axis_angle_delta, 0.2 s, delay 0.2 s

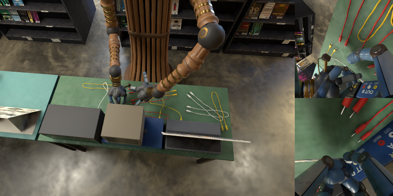R 638 -166 843, 58 3 -81, 81 3 58, 0, tips 0 17 153, 11 0 179, 0 -24 111, -10 0 178. L 538 -32 918, -35 -53 -77, 5 81 -58, 26, tips 0 23 163, 146 0 158, 0 -22 162, -144 0 159. Base. Camera 1098 122 2061, -41 -6 -91, -9 100 -3

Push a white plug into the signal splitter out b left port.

right position: 1.4 -0.1 -0.1; rotation: -0.71 -0.02 -0.71 0.3; thumb: 0.0 0.3 -0.3; index: -1.6 0.1 -1.0; middle: 0.0 -0.2 0.2; ring: 1.5 -0.1 -0.9
left position: 0.1 0.2 -0.1; rotation: 0.31 0.47 -0.83 2.0; gripper: 2.6; thumb: 0.0 0.0 0.0; index: 0.0 0.0 0.0; middle: 0.0 0.0 0.0; ring: -0.2 0.0 -0.2
base: 0.0 0.0 0.0
